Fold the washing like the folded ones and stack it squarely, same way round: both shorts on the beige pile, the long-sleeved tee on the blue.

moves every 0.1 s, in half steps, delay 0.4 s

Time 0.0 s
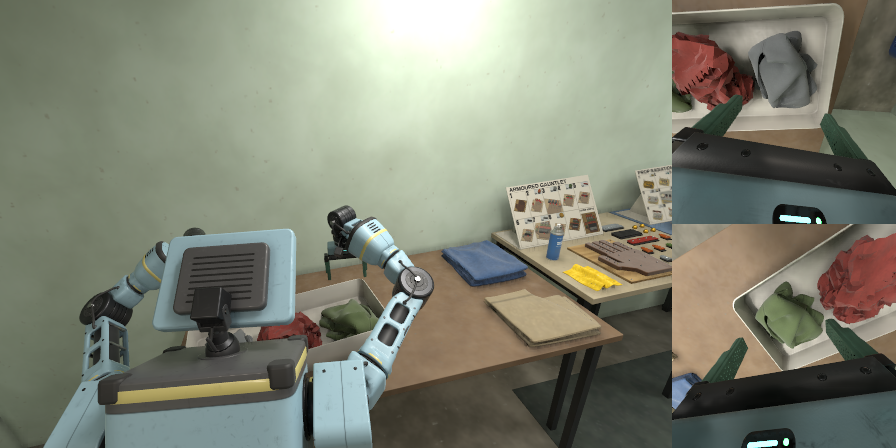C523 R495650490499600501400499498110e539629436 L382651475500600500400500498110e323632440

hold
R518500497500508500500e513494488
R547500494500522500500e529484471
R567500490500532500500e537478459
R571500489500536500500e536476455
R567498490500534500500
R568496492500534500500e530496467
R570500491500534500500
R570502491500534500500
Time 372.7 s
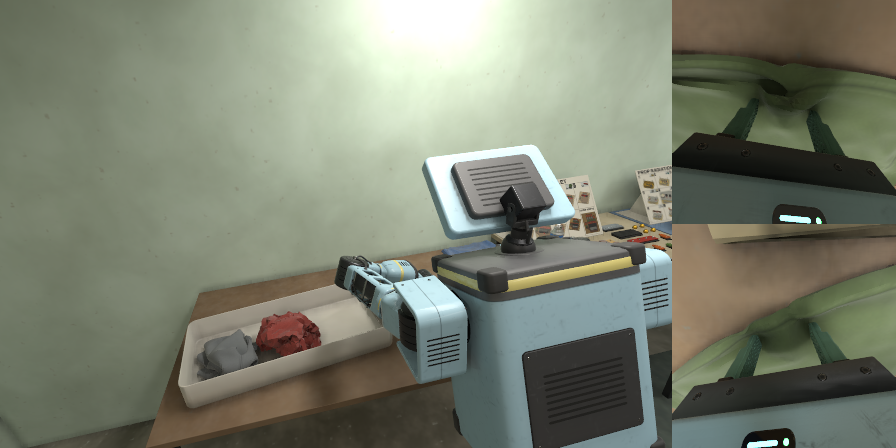C523 R614722516489599494535499406068e690648495 L571721501511599505465499594068e499635473

hold
hold
R503506501502500499492 L501502502500500500493
hold
L500502500
hold
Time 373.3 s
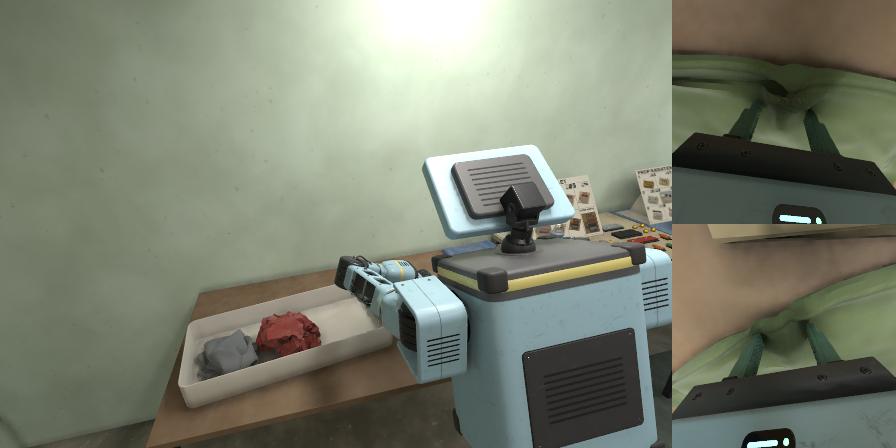C523 R614722516488599494535499406061e690648495 L571721501512599505465499594060e499635472

R501506502500500500492 L500502500498502501492
hold
L501502502500500500500
R500506500503500501500
L500502500
hold
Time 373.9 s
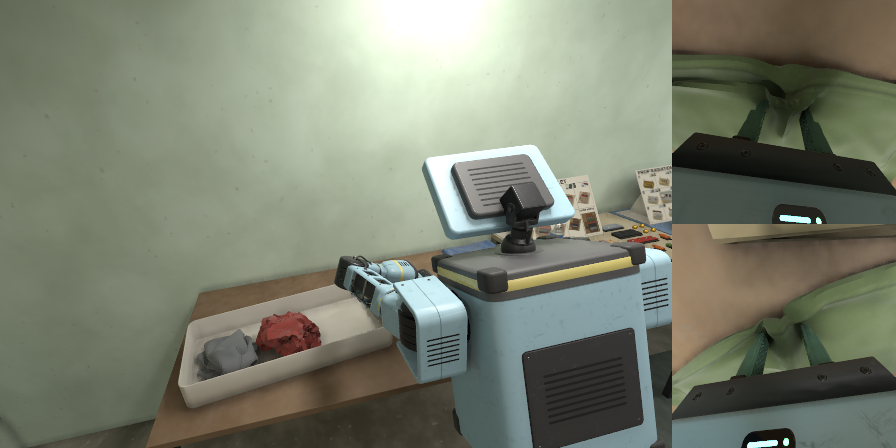C523 R614722516489599494535498406046e690648495 L571721501511599504465500594046e499635473

R501506502500500500492 L500502500500500500492
hold
hold
hold
R500506500502500499492 L500502500500500500492
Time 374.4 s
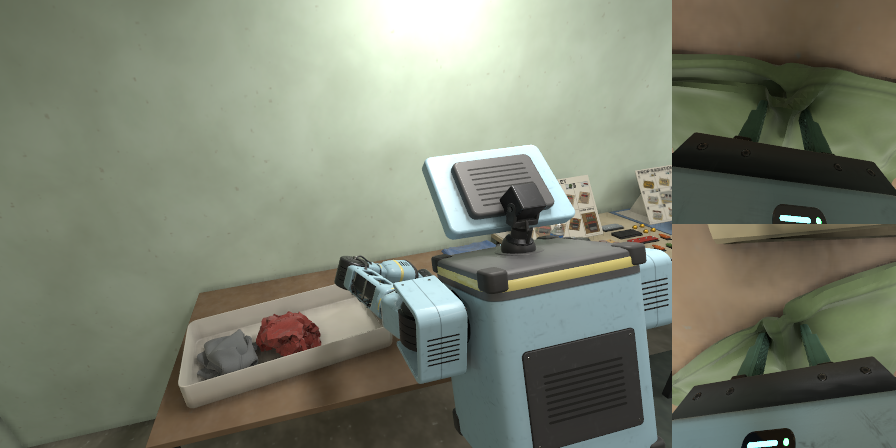C523 R614722516488599495535499406046e690648495 L571721501511599505465500594045e499635473

hold
hold
hold
R501506502501500502492 L500502500500500500492
hold
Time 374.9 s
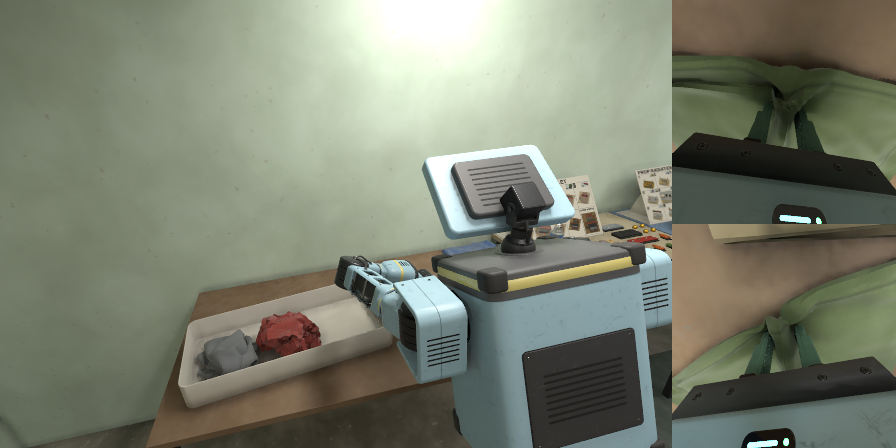C523 R614722516489599495535499406031e690648495 L571721501511599505465499594030e499635472

R503506501500500500500
hold
R501506502500500500492 L498502501498500501492
hold
L501502502500500500500
hold
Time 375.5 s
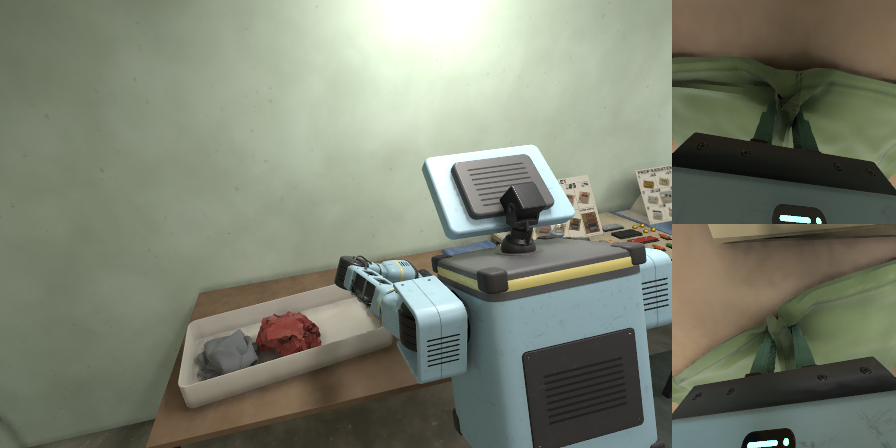C523 R614722516488599495535499406023e690648495 L571720501511599505465499594023e499635472

R502506499500500500492 L500502500500500500493
hold
hold
hold
R502506499500500500494 L500502500500500500495
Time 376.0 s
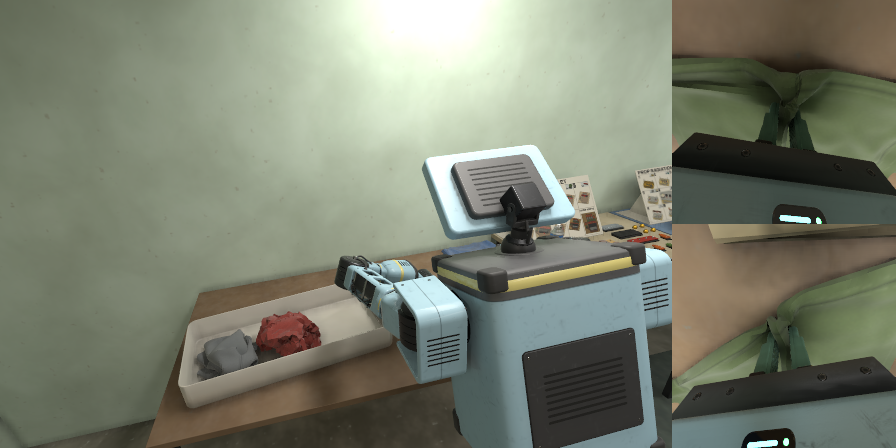C523 R614722516488599495535499406011e690648495 L571720501511599505465500594011e499635473

hold
R502506499
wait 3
R502486499 L500484500
R502466499 L500462500
R501452502 L500450500
R498450501 L500450496
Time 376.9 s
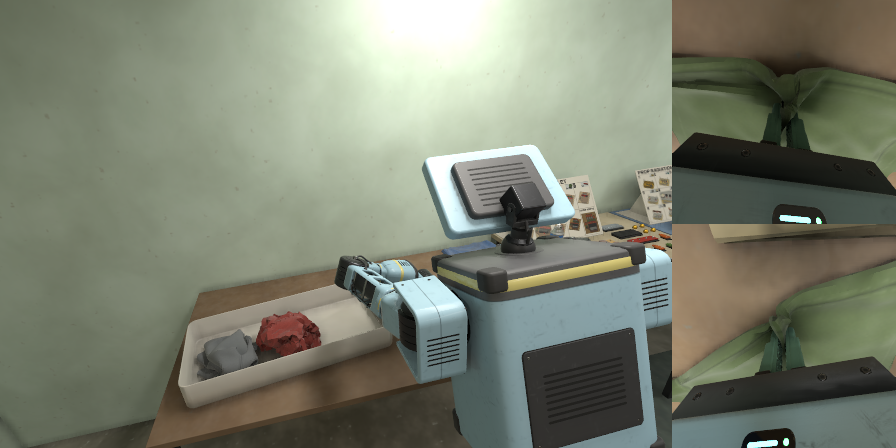C523 R614722516488599495535499406007e691648495 L571720501511599505465499594009e499635473

R497450499 L499452498
R497448499 L500452500e496466500
R500450500e504470505 L499452503
R500450500 L500450500
R499450498 L500450500
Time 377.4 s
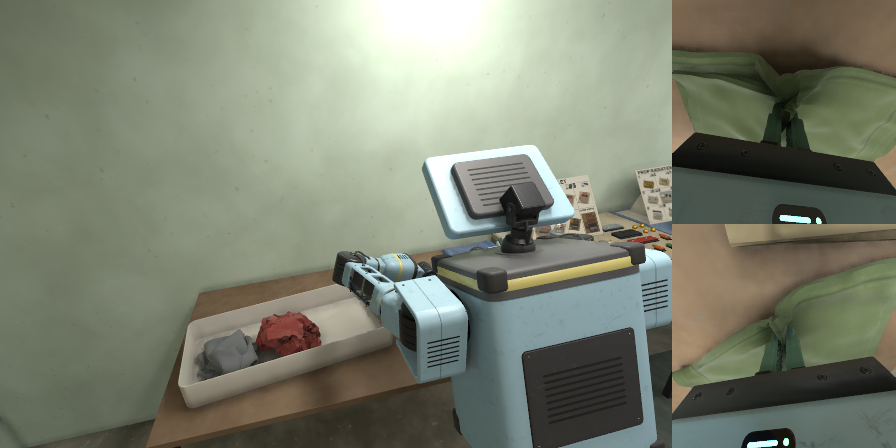C523 R614712516488599495535499406007e692643495 L571710500511599505465499594008e497629472

R499450498 L500452500
R498450501 L502452499
R500456500 L500454500
R500474500 L499472498
R500492500
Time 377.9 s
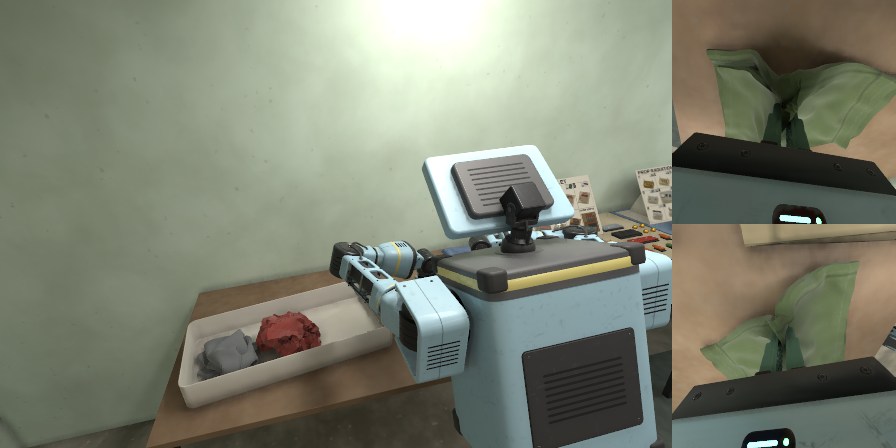C523 R613698516488599495535499406007e693636496 L571697501511599505465499594008e496621471

hold
hold
hold
L500500500
hold
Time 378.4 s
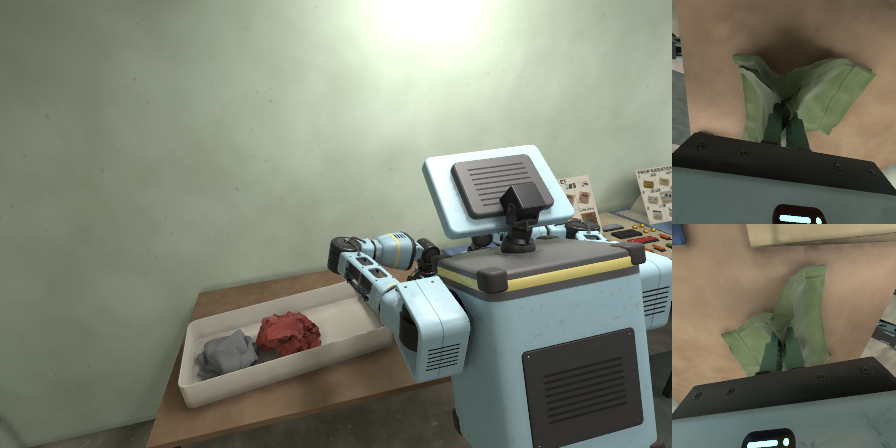C523 R613691516488599495535499406007e693633496 L571689500511599505465499594008e495618471

R500498500 L500498500
R499484503503500501500 L498484505501502502500
R499464507504502500500 L496464512503502501500
R497450510505504502500 L495452515504502500500e498468494
R495446509505502502500 L494448513505502502500
R497446510505502502500 L494448511505502502500
R498448512504502500500e498470501 L494448513505502502500
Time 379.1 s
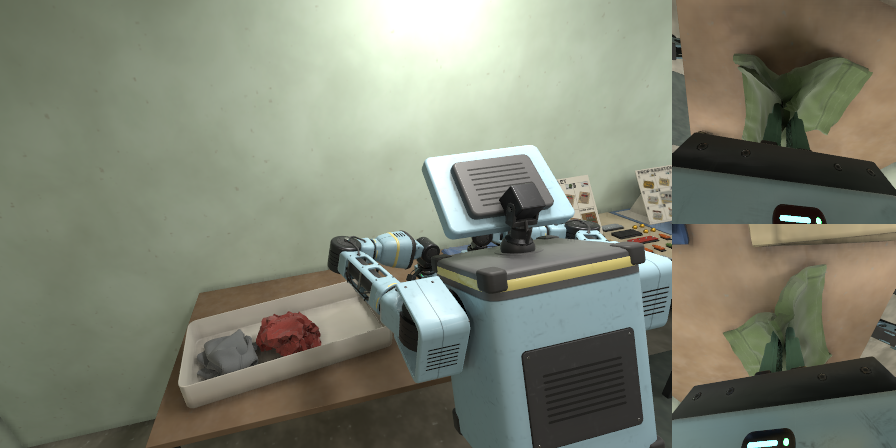C523 R613687517488599497535501406007e693632496 L571686502511599506466498594008e495616470

R498448512504502500500 L493448516505504502500
R496448512505502502500 L495446515505504502500
R496450512505504502500 L495450515505502502500
R497450514505504502500 L496448517505502502500
R492458518505502502500 L492458523507502501500
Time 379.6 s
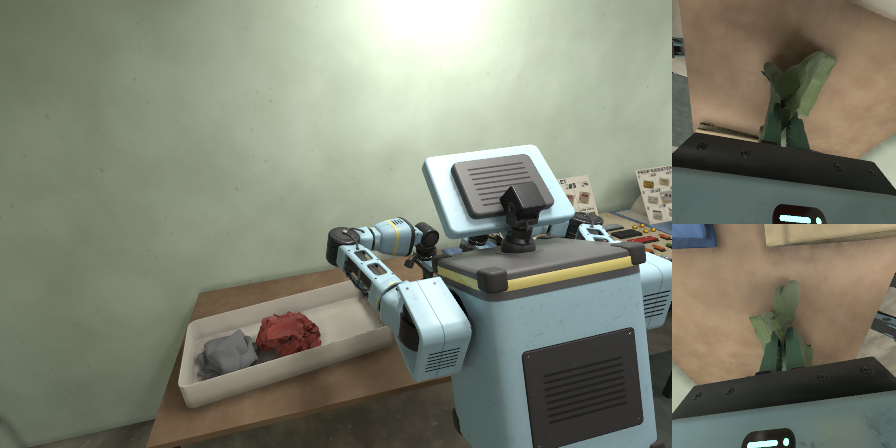C523 R612673520487599502533506406007e693624497 L569671506509599510468493594008e494608469

R487468527508502503500 L489466530510504503500
R484470530510504504500 L483472537510504504500
R486472529512506504500 L483472537510504504500e500484496
R487472531512506502500e486480503 L483472537510504503500
R485470532512504502500 L482474535510504503500
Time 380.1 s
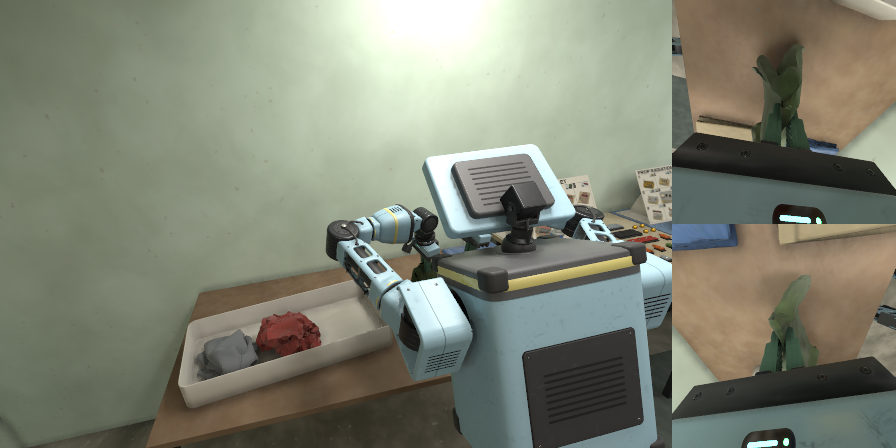C523 R610661525484599507530512405007e691620497 L567660511508598516470487595008e494603467

R482466531512504504500 L483468537512504504500
R484476530510504503500 L483476537510504504500
R485472532510504504500 L485470538512504504500
R484472530510504504500 L484470536512504502500
R484482535510504503500 L482480540510504503500
